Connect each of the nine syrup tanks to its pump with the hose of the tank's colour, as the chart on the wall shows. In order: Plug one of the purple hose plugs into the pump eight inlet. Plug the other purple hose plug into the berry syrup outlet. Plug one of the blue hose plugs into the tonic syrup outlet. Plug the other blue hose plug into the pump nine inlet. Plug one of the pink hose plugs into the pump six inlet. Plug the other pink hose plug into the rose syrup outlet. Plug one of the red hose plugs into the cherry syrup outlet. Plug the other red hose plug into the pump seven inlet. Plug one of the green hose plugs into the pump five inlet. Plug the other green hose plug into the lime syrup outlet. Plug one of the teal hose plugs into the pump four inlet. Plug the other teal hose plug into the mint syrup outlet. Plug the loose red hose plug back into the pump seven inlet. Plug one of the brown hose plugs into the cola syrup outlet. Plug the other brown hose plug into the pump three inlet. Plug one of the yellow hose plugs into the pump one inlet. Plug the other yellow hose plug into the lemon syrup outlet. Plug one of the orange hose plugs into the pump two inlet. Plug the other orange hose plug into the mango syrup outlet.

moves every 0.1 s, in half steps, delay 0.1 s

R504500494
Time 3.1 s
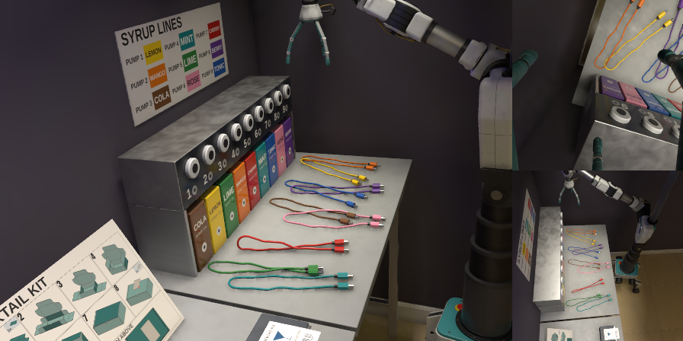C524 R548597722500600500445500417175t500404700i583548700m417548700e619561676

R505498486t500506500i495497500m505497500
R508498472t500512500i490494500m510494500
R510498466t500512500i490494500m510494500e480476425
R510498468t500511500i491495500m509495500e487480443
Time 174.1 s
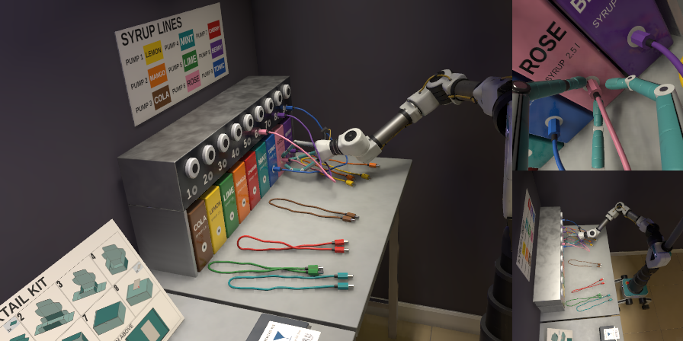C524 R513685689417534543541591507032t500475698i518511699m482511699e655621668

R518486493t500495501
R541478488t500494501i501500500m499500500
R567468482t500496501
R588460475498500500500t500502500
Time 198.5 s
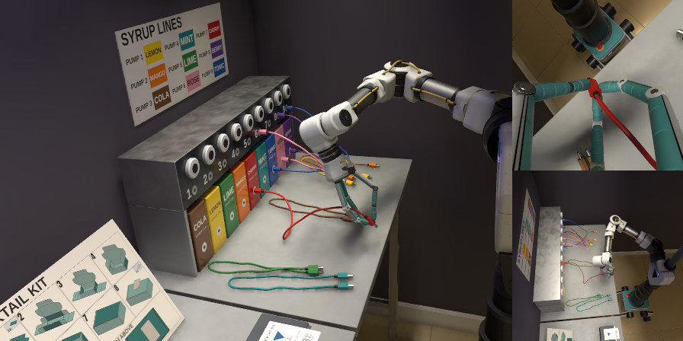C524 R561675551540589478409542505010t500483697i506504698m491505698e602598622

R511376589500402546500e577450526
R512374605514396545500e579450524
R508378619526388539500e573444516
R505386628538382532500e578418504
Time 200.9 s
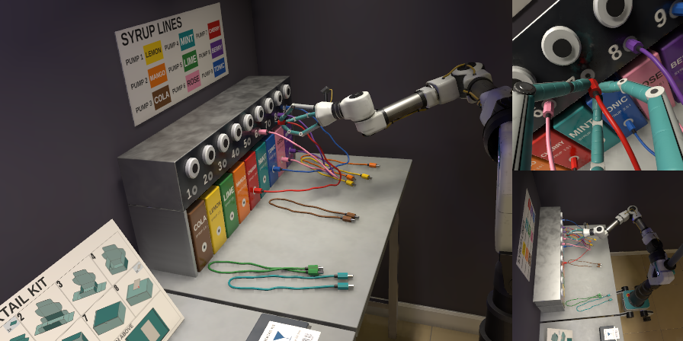C524 R513639665418528549544586524010t500483697i506504698m492505698e663609636

hold
hold
R500498496500498500500
hold
Rt500519494m533482482
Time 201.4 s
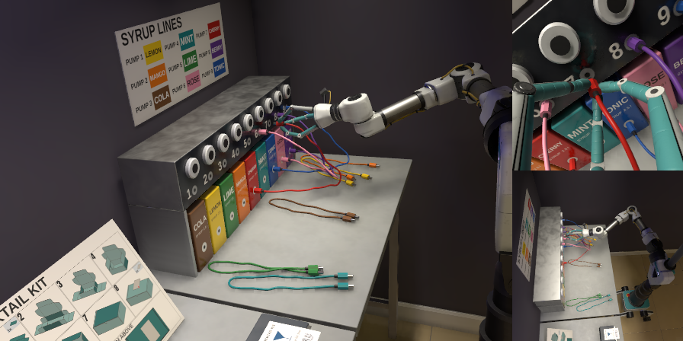C524 R512640665417527548543586526010t500483697i506504698m492505698e662609636

hold
hold
hold
hold
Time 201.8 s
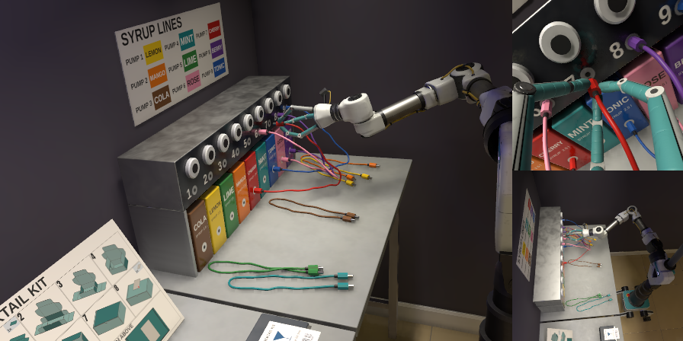C524 R512640665417527548543586526010t500482698i506504698m492505698e662609636

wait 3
R494494500500502500500
R486494501500504500500
R482492503
R484494503
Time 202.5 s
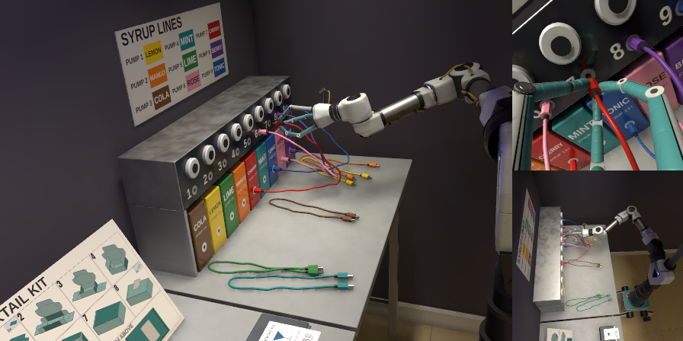C524 R510640666417527549543586525010t500482698i506504698m492504698e661609636

R488494503
R490496501
R490496501
R488498501
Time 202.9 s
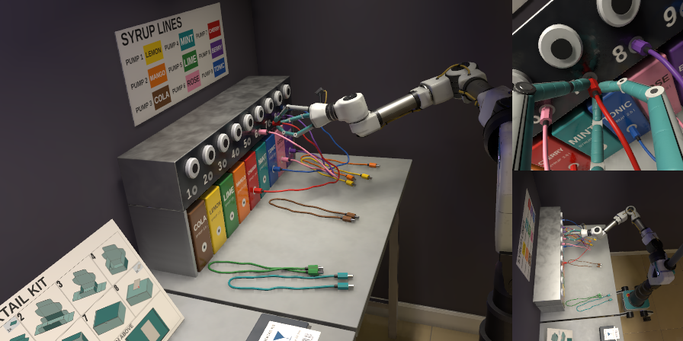C524 R508640667417528549544586525010t500482698i506504698m492504698e658608637

R488498503
R488496503
hold
hold
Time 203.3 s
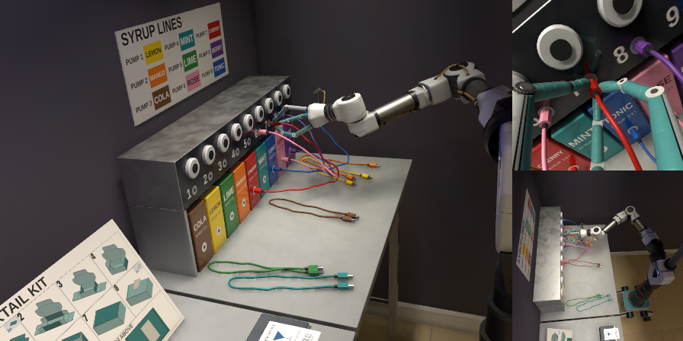C524 R507640667417528549544586525010t500483698i506504698m492505698e656608637

hold
R496496498
hold
hold
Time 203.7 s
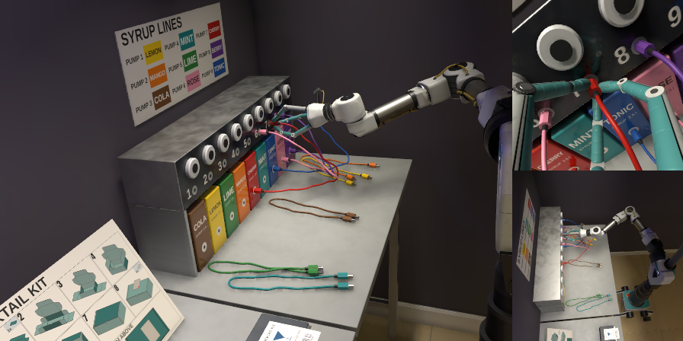C524 R506640668417528549544586525010t500482698i506504698m492505698e656608637

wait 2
R492496502t500527490i460478475m541477474
R486498503t500529489i458477473m543476472
R480498505i458477472
R476498507m543475472
R475498509
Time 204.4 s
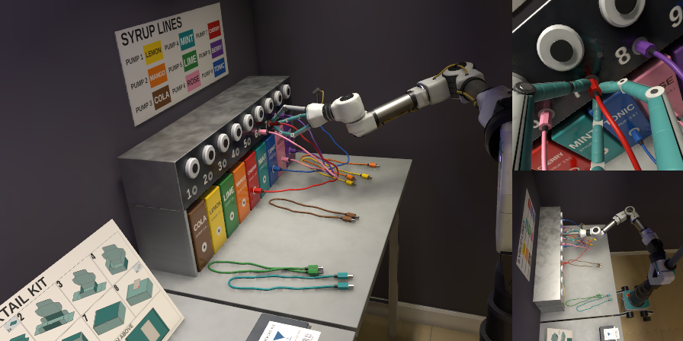C524 R506640668417527549544586525009t500483697i506504697m492505697e655608637

R473500509t500531486i460476474m541476474
hold
R484500503
R492500502
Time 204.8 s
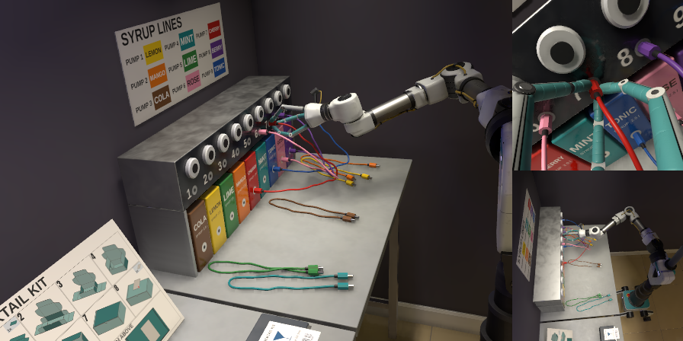C524 R504639668417527549543587525009t500485696i505506697m493507697e653608637

R498498498
R504498496
R508498494
hold
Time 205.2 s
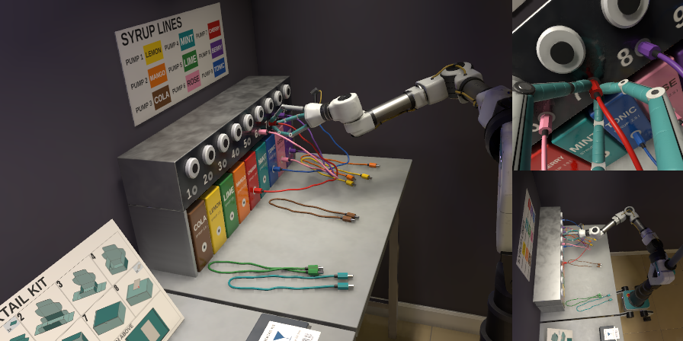C524 R504639668417527549544586525009t500485696i505506697m493506697e654608637

hold
hold
hold
R502496496
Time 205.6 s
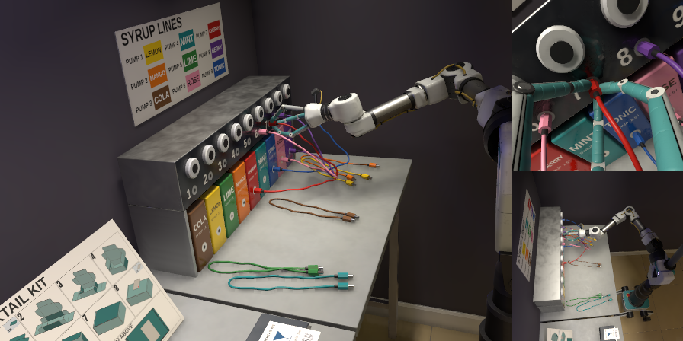C524 R505640668417527549544586525009t500484696i505505697m493506697e654608637

R500496498t500524491i469481482m531481482
R498496498t500508498i489493496m511493496
Rt500499500i501500500m500500501
Rt500499500m499500500
Rt500499499i501501499m499501499
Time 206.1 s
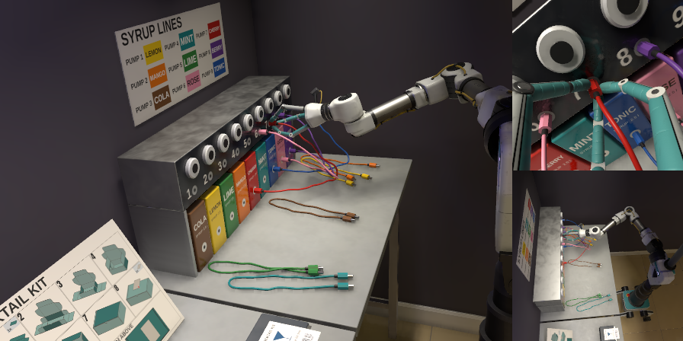C524 R505640668417528549544586525012t500483696i506506698m491506698e654608637

Rt500498500i501501500m499501499
Rt500495501i505503500m495503500
Rt500491503i512505501m490505501
hold
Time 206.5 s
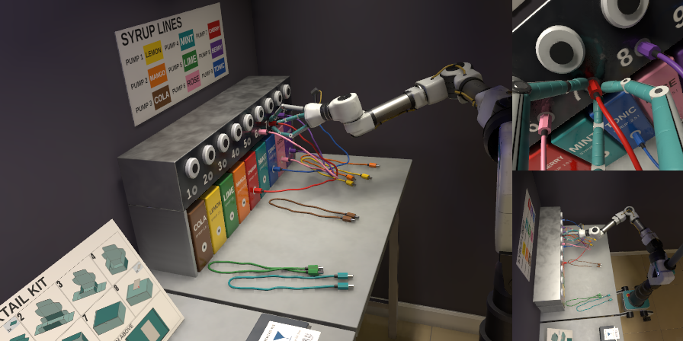C524 R504640668417528549544586525021t500478697i510508698m487509698e654608637

Rt500497502i508503501m494502501
R504496494t500498502
R519490485t500498502
R539484474t500497501m499500500
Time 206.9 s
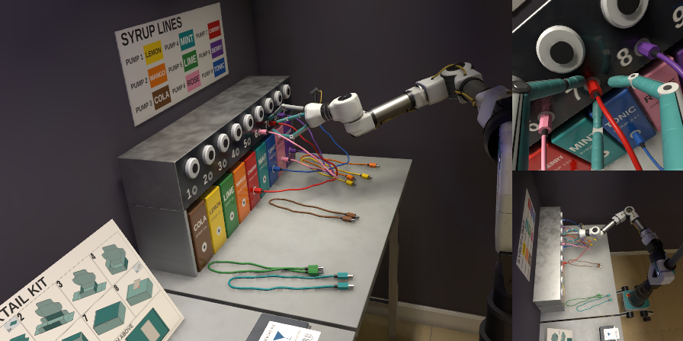C524 R505640668417527549544586525036t500474699i520512699m480512699e654608637

R564476459t500499500
R583470448t500502499
R600466437498500502500t500504499
R610462432492502504500i499499501m502499501
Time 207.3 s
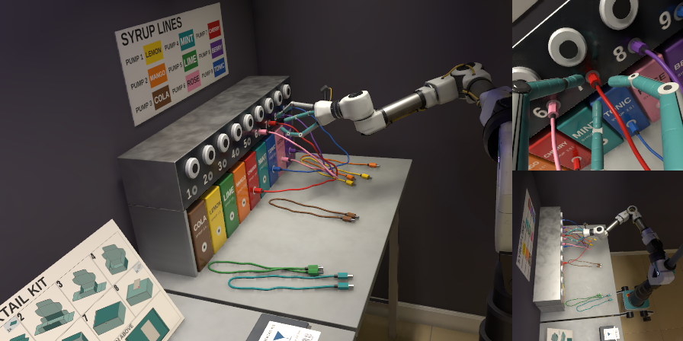C524 R512637664417527549544586525038t500472700i520512699m479512699e662609636

R605454442474510507500t500504500i498498500m503498500
R589446455452520507500t500500501i499499500m501500500
R555446451432530504500t500510498i488493496m512493496
R522450427418538500500t500502500i499500500m501500500
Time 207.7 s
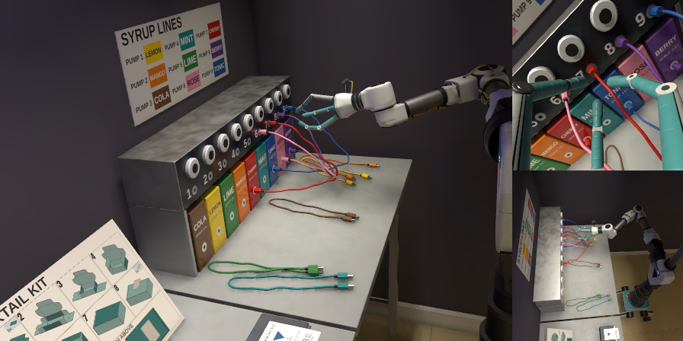C524 R530630655419532550541591509032t500476700i519511699m481511699e676611633

R491462375412546495500t500509497i490494497m511494497e403428517
R469476328410554493500t500497501i505503502m494503502
R470496286410564489500
R481514263413572487500m493504502e306378487
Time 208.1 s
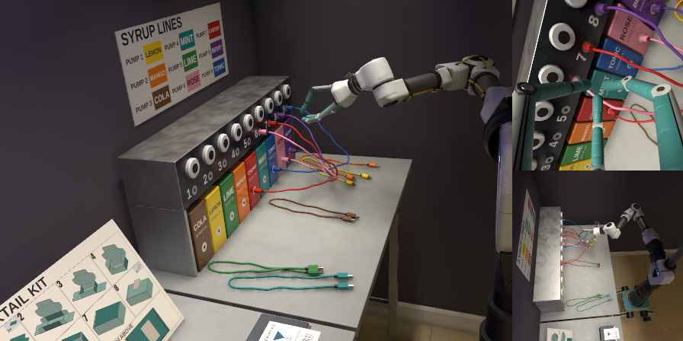C524 R529626637431556546538582458020t500482698i514508698m486508698e666603635

R503538252415580485500e309386470
R523554255419588484500e318400454
R526564271425596480500e323416440
R513568288431600478500e326436428
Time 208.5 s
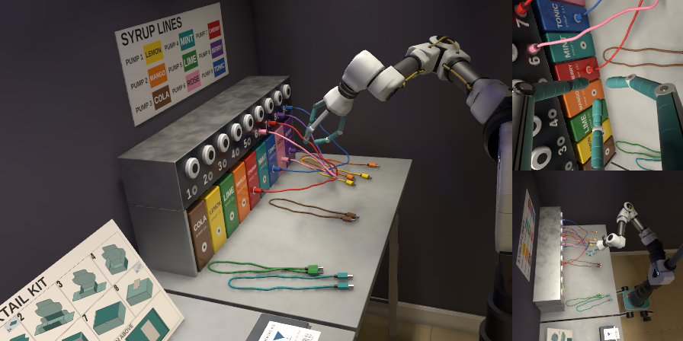C524 R531634600454580539516550415028t500479699i518510699m482510699e636585632

R484566307437606475500e320454414
R458566319443608473500e321474402
R437568330452610469500
R429576338460610466500
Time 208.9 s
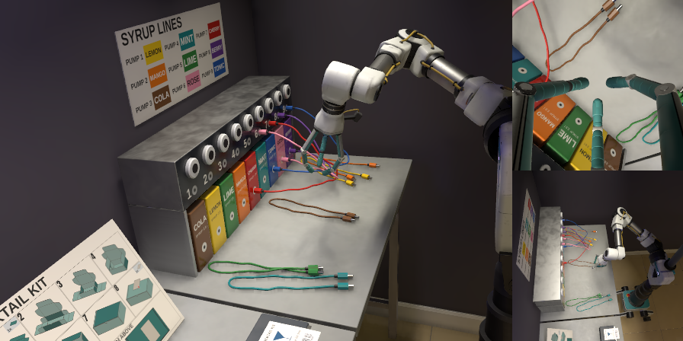C524 R531645570485595527469521407028t500479699i518510699m482510699e608575619

R422586346470610464500
R420598355478608463500e353554374
R421606374488606461500
R424610394494602462500
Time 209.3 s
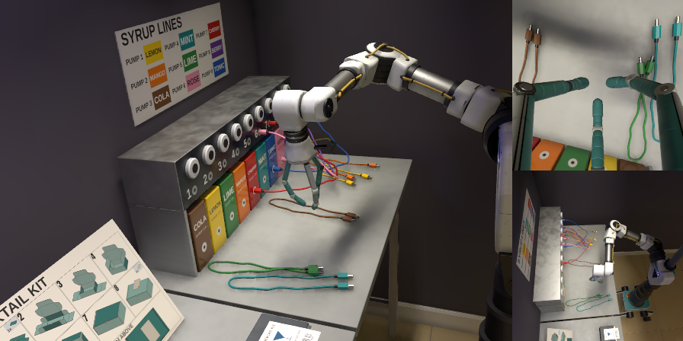C524 R521659545516598511426519436028t500479699i518510699m482510699e582579599

R434604420502596468500
R445592443509588474500
R462570464517582485500e456544431
R475548477521572491500
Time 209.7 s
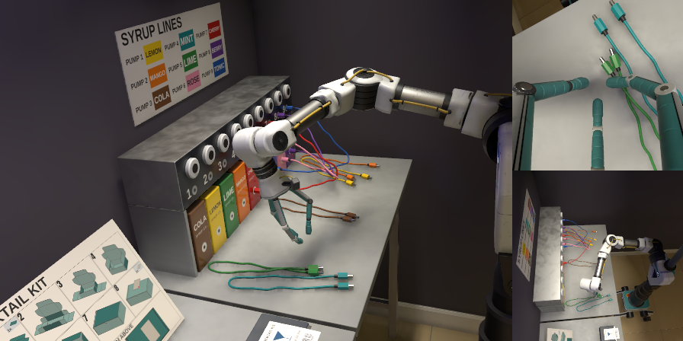C524 R512675532536593498409535479028t500479699i518510699m482510699e566591581

R489526487518552497500
hold
hold
hold
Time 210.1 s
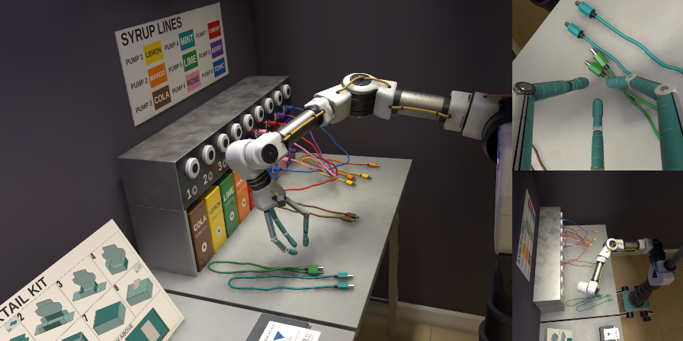C524 R510680530538592496408538508028t500479699i518510699m482510699e563594575

R500498496
hold
R502502496
R510518497500500494500
R520540495499500488500
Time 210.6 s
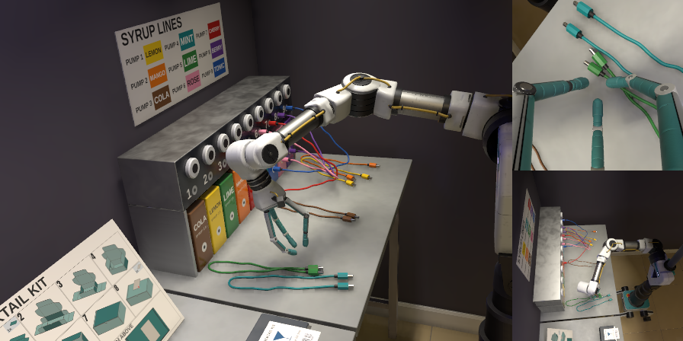C524 R510680530538593496408538509028t500479699i518510699m482510699e563593575

R528556496499500482500
R530562494499500480500
R524556495499500484500
R516546495
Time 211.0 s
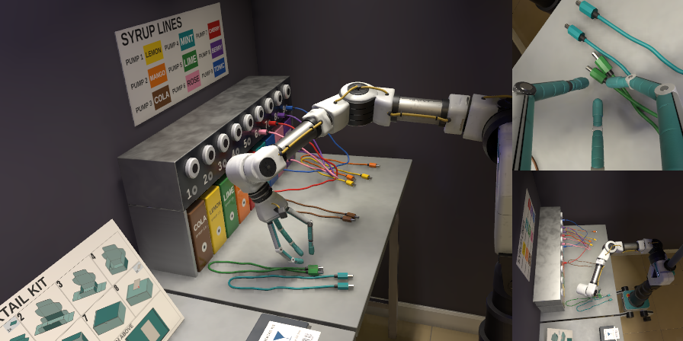C524 R514688530546589496412546509028t500479699i518510699m482510699e561599574

R509532490
R503522484e493516484
R499512476e493508480
R499508474500500504500e493500484
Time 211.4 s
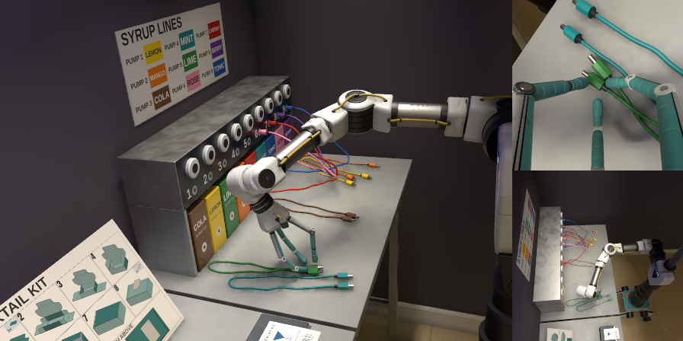C524 R516693528548587495413549509027t500479699i516509699m482510699e560604572

R503504484501500514500i503502501
R506500498503500526500i505503502
R508504506503500524500i506505502
R508510504i507506503
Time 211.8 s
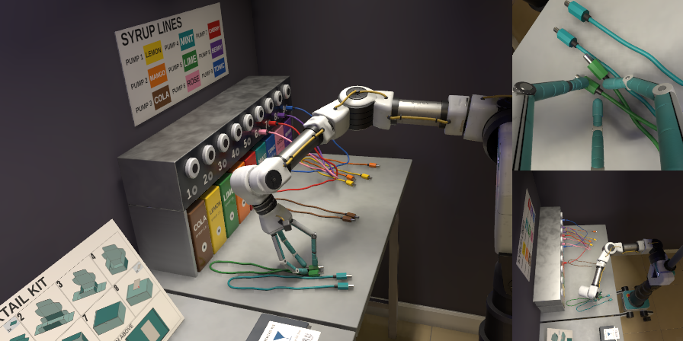C524 R515694527542591496410542509026t500479699i515507698m482510699e561602573

R508512500
R510510497i507506503
R514508495
R518508495t500501501i501501501m502499500
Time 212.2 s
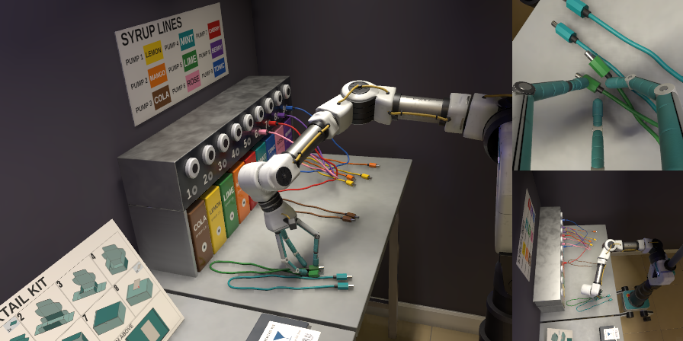C524 R516695527537593496408538509028t500479699i517510699m482510699e563600577

R516512495501500488500t500503501i497498501m504498500
R512516497499500480500m504497500
R506516496499500478500t500503501i496497500m504497500
Rt500499500i496497500m504498500
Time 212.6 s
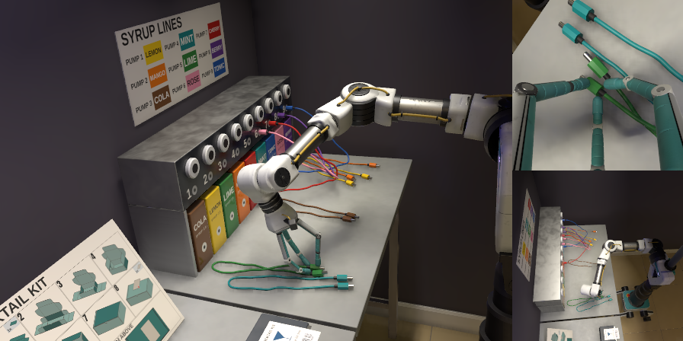C524 R518695527543590496410543509021t500481699i514508699m486508699e562601577

Ri496498500m504498500
R508510496t500506499i495498499m505497498
R508502498t500510498i492497497m509495496
R508492498
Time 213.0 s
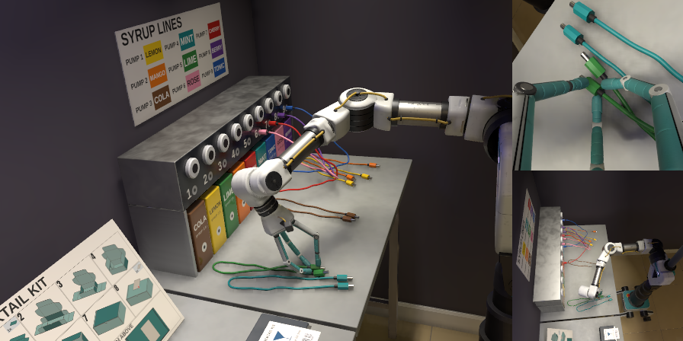C524 R518695527546588495412547509019t500480699i512505699m487507700e561603574

R506480498
R504468498
R502452498e504470500
R502444496t500503499i495498499m505498499
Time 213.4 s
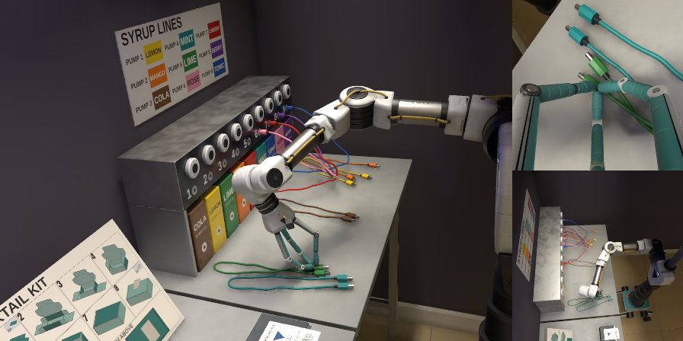C524 R518692527547588495412547509003t500489698i506503696m494503696e561602574

R502454496t500504499i494497499m505498499
R502472496t500500502i502502503m498502503
Ri501501503m499501503
Rt500500502i499500502m501500502
